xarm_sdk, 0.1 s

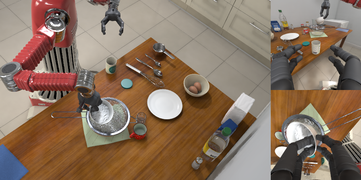R 272 -618 968, 8 13 -99, -92 38 -3, 0, tips 18 -7 146, 18 6 146, -18 5 146, -18 -8 146. L 349 -62 914, 3 -97 -24, -100 -3 0, 78, tips 18 47 146, 18 -47 147, -18 -47 146, -18 47 147. Camera 353 -1305 2120, 9 56 -82, 99 -1 10
right.set_servo_cartesian([272.3, -618.1, 968.2, -178.5, 8.8, -112.1])
right.set_gripper_position(0)
right.move_thumb(18.1, -7.1, 145.7)
right.move_index(18.4, 6.0, 145.8)
right.move_middle(-18.4, 4.6, 146.0)
right.move_ring(-18.4, -7.8, 146.4)
left.set_servo_cartesian([348.7, -61.8, 913.8, 179.8, -76.0, -88.3])
left.set_gripper_position(529)
left.move_thumb(18.5, 47.4, 146.3)
left.move_index(18.4, -47.0, 146.6)
left.move_middle(-18.4, -47.5, 146.5)
left.move_ring(-18.4, 47.0, 146.6)

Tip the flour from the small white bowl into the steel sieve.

right.set_servo_cartesian([278.1, -585.4, 973.4, -183.8, 10.7, -121.3])
right.move_thumb(18.8, 23.1, 125.4)
right.move_index(18.4, -35.0, 111.8)
right.move_middle(-18.4, -38.0, 112.1)
right.move_ring(-18.4, 36.2, 111.5)
left.set_servo_cartesian([348.9, -61.4, 913.9, 179.9, -76.0, -88.3])
left.move_thumb(18.5, 47.3, 146.3)
left.move_index(18.4, -46.5, 146.4)
left.move_middle(-18.4, -47.9, 146.5)
left.move_ring(-18.4, 46.7, 146.7)
